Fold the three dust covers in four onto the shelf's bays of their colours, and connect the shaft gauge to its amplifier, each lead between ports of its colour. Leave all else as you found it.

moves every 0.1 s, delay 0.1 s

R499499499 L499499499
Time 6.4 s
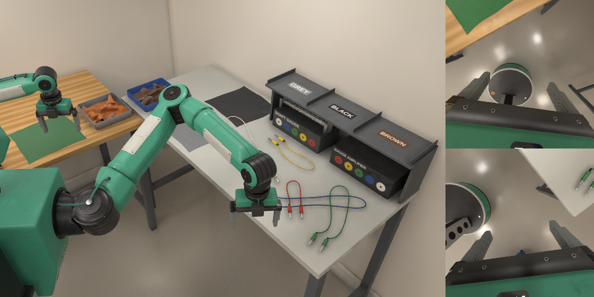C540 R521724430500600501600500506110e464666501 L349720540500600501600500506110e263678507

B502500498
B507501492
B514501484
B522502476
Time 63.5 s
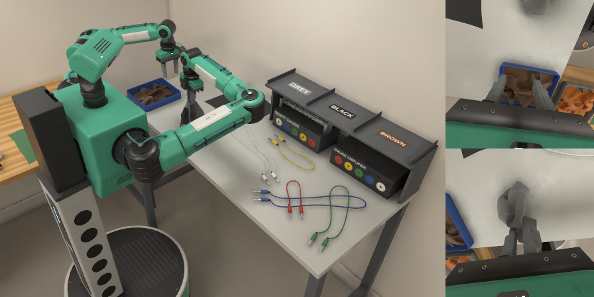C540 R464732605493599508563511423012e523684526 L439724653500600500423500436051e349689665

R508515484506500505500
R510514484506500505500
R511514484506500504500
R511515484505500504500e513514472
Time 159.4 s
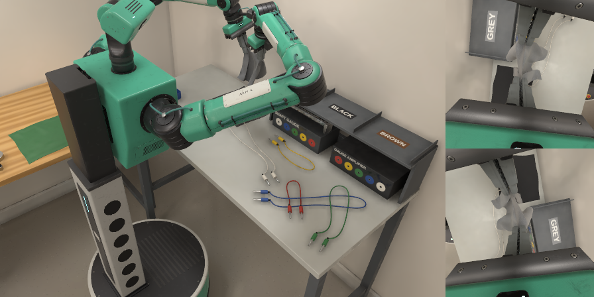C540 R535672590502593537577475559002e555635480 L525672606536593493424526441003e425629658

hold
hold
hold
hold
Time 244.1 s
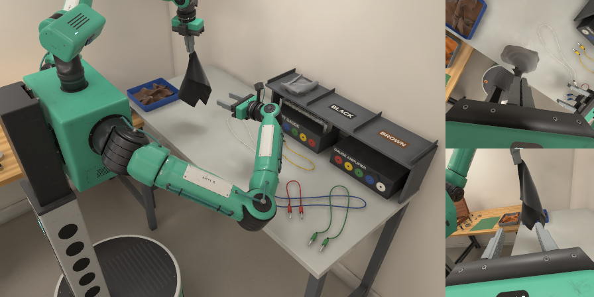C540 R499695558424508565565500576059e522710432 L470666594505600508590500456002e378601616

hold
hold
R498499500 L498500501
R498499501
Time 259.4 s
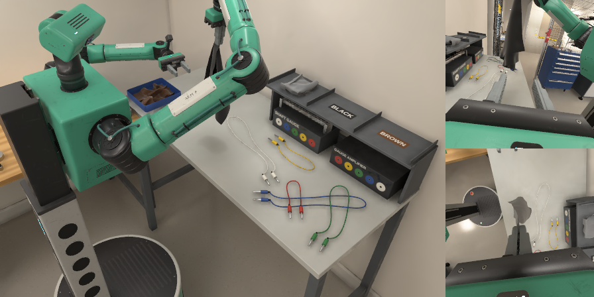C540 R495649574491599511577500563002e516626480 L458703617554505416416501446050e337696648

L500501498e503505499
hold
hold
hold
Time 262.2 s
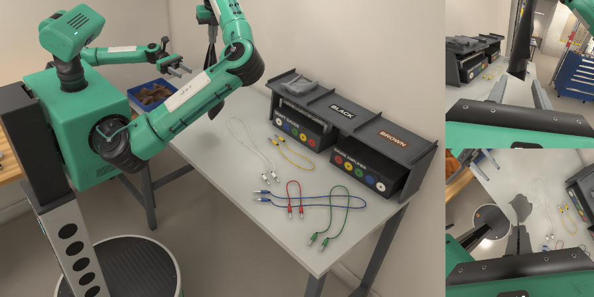C540 R489648577497599513598500521002e512621481 L462700611572508431431500428047e330700646

R492500502500517500500 L503495491501492501500e496500499
R492499503500517500500 L504494492501491502500e497497500
R492498503500517500500 L504494492501491502500e497494501
R492499502500517500500 L504494492502492501500e499492502
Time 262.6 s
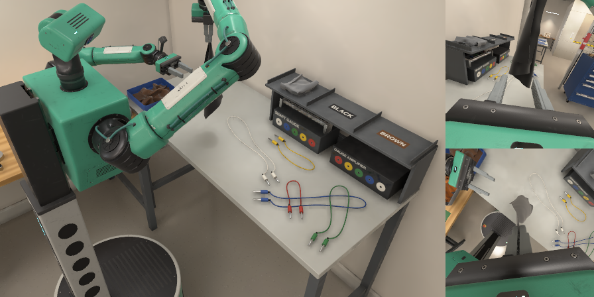C540 R485648578500599514600500497002e509617482 L464698608580511441440499420047e327699645

R492499502500517500500 L504494492502492501500
R492498502500516500500 L503494492501491502500
R493499502500516501500e491492505 L503495491501491502497
R492499502500517501500 L504495491501491502500
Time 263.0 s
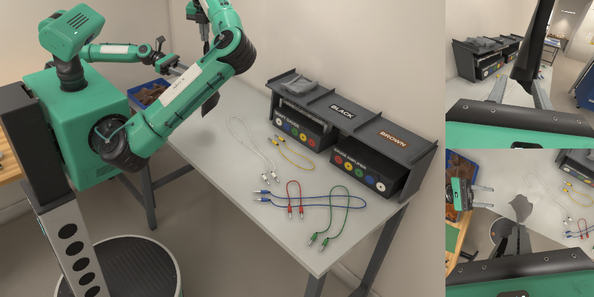C540 R482648580504599513596500472002e506614484 L465695605586513451451499413047e326694646

R492499501500517500500 L504494492501492502500
R494499501500513500500 L504495492501494501500e506464506
R496499500500510500500 L504497492501495501500e509458506
R496499500500508500500 L502497494501495501500e509457504
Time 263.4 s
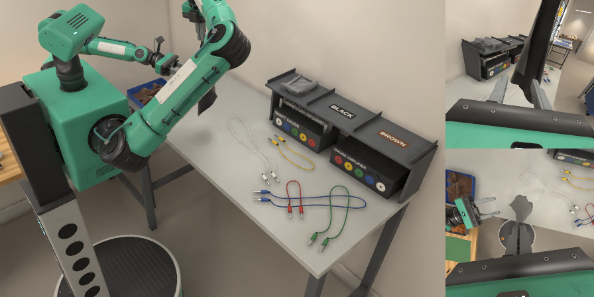C540 R479648581506599512588501452002e502610485 L467694602591515461460500408044e328681649

R496499500500508500500 L499497496501496501500e506456501
R496498500500507500500 L499496496500497501500e509454499
R497499499500505500500 L500498497501497501500e511459498
R499499498500503500500 L500499498501498501500e508476498
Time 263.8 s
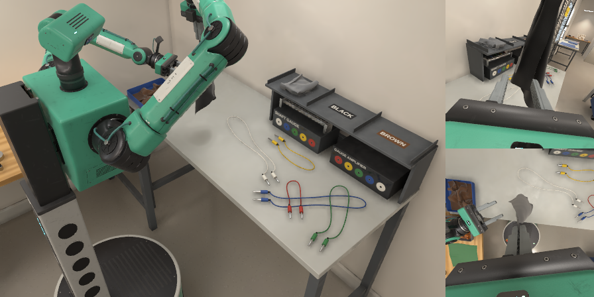C540 R478648582507599511582500443002e500608486 L467692601593516466465500406044e331663649

Le504493499
hold
R499499499
hold
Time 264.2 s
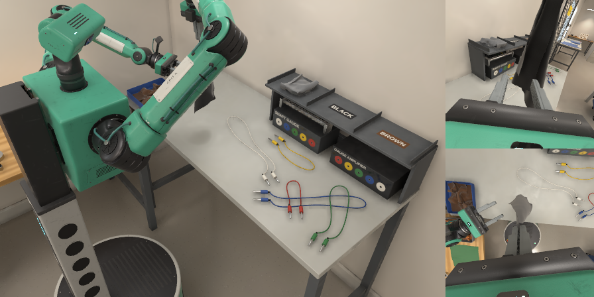C540 R478648582507599511581500442002e500608486 L467692601593517467466500406044e332656648

L500499498
L501499497
hold
hold
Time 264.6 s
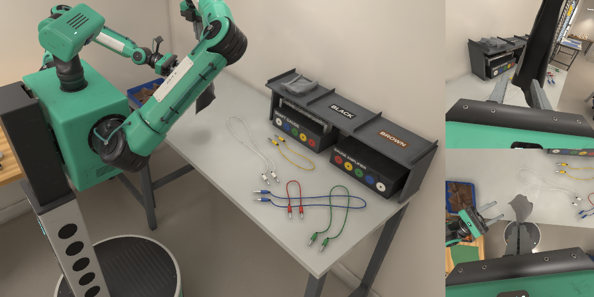C540 R478648582508599511581500442002e500608487 L467692601593517467466500406044e332656648

hold
hold
L502500496
L506501495500499500495
L511503493500498500500
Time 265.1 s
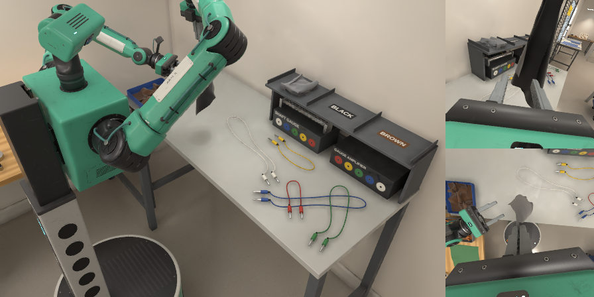C540 R478648582508599511581500442002e500608487 L468693601593517467466500406044e333655648

L515504492500497500492
L517505492500497500500e530484500
L518505493500497500497e530491500
L517504493e528495500
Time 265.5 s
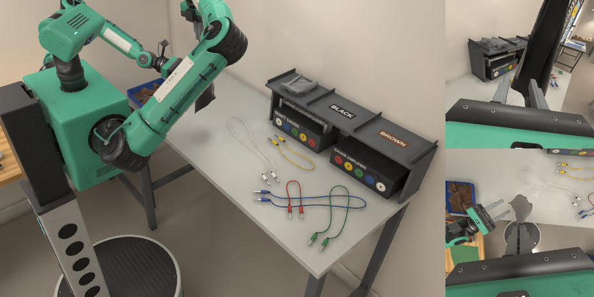C540 R478649582507599511581501442002e500608486 L475695598594516470470500405033e344647648

L516503493e525496500
L512502494e519499500
L508501495e513499500
L504499496e507500500
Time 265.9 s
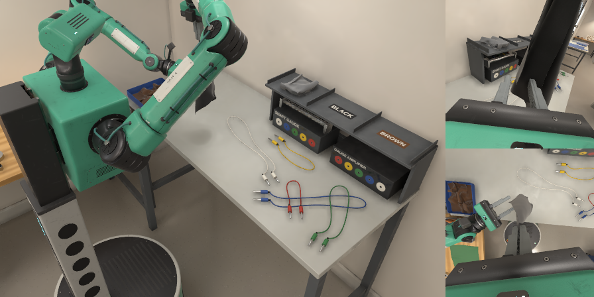C540 R478649582508599511581500442002e500608487 L481696596594516471471500404033e354645648

Le504502500
hold
hold
hold
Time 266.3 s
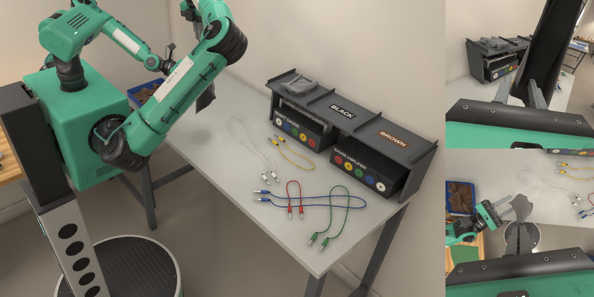C540 R478648582508599511581500442002e500608487 L482696596594516471471500404033e355645648

hold
L499499499
L499499500
hold
hold
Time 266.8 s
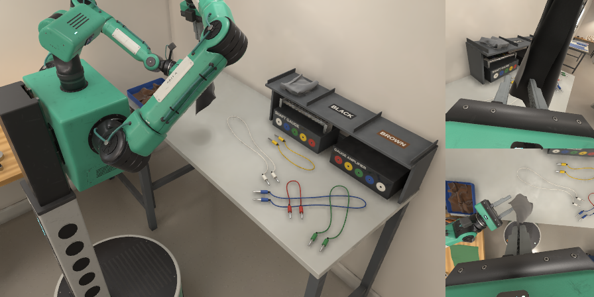C540 R478648582508599511581500442002e500608487 L481696596594516471471500404033e355645648

L500499498
L500499498500500500467
hold
hold
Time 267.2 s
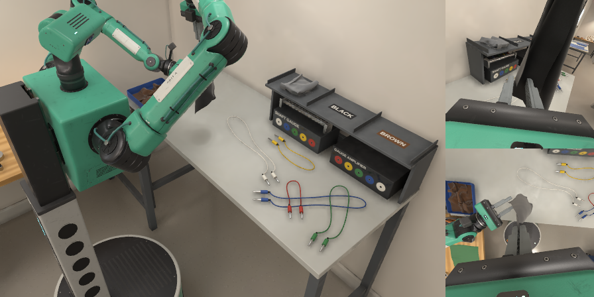C540 R478648582508599511581500442002e500608487 L481696596594516471471500404012e355645648

hold
hold
hold
hold
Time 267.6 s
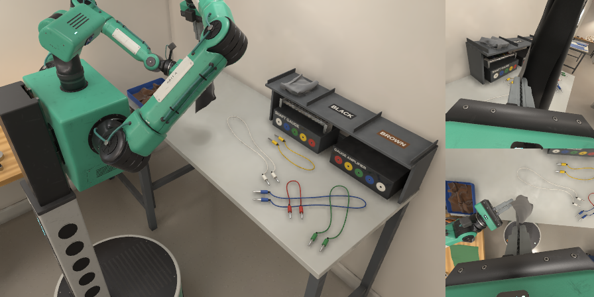C540 R478648582508599511581500442002e500608487 L481696596594516471471500404002e355645648

hold
hold
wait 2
R500500498500498500500 L497498500501502500500
R499501498500495500500 L495497502501505500500
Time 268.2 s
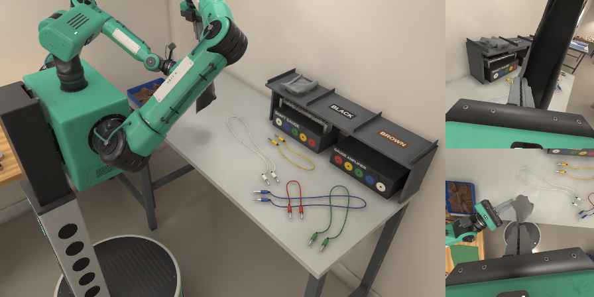C540 R478648582508599511581500442002e500608487 L481696596594516471471500404002e355645648

R498502499500495500500 L494497502500506500500
R498502500500495500500 L494497502499505500500
R499501499500496500500 L494498504500504500500e484533505
R500501498500496500500 L497500502501504501500e486542505
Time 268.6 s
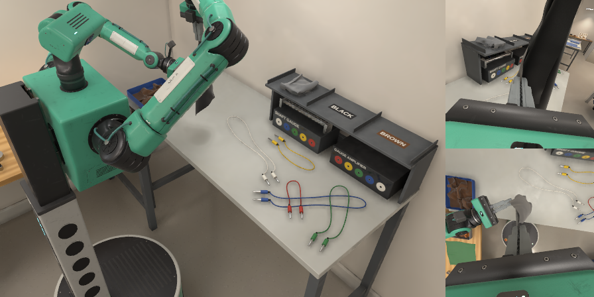C540 R477649582507599512585500448002e501609487 L479696598592517465464500407002e348655650

R500501498501495500500 L498499500501504500500
R499501498501495500500 L494498502500505500500e483563501
R498501499500494500500 L490497508501506500500e481561497
R497503499500491500500 L486496510501509500500e483554494
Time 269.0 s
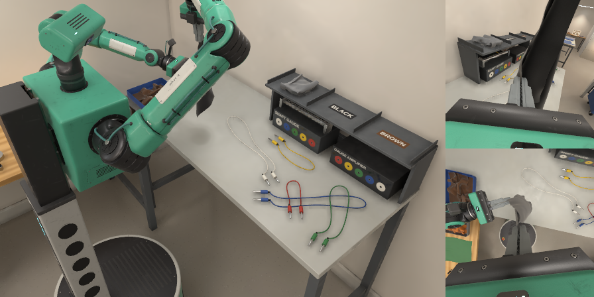C540 R478650582506599513589501454002e502611487 L478696600590518460459500409002e341674651

R498504499500489500500 L485495511500511499500
R499505499500487500500 L484495512500513499500
R498506499501485500500 L483494514500515500500
R497507499501484500500e505508503 L481494515501515501500
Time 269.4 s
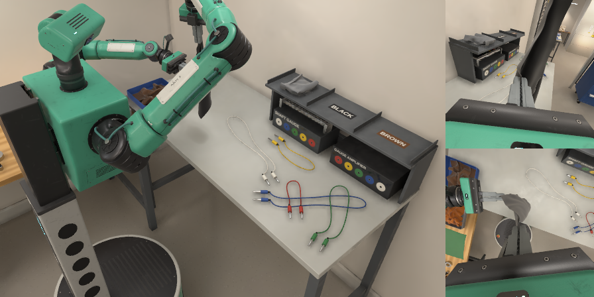C540 R476652583504599513595500468002e504613488 L471695606583519447446501416002e334692649

R496507499501483500500e505507503 L480494515503515502500
R495507499500483500500 L480493513505512505500
R495509499500483500500 L480491512508508507500
R495511499501484500500 L481491510510505509500
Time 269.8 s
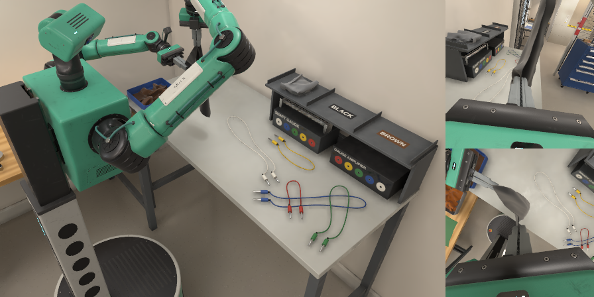C540 R475655583501599514600501492002e506616488 L463693612569524432430501429002e333693648

R494511499501484500500 L480490510512504511500
R494511498501484500500 L480490509513503511500
R494511498500483500500 L480490510513503511500
R494511499500483500500e504510505 L480490511513503511500e501481502
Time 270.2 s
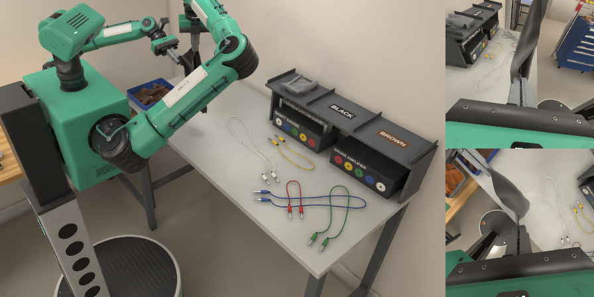C540 R473660583497599514599501516002e509621490 L454689617560544434426501433002e331685649

R494512499500484500500 L480490510513502511500
R494511498501487500500 L481491508513502511500
R495509498501489500500 L484492506513502511500
R496508497500491500500 L487493504513501511500
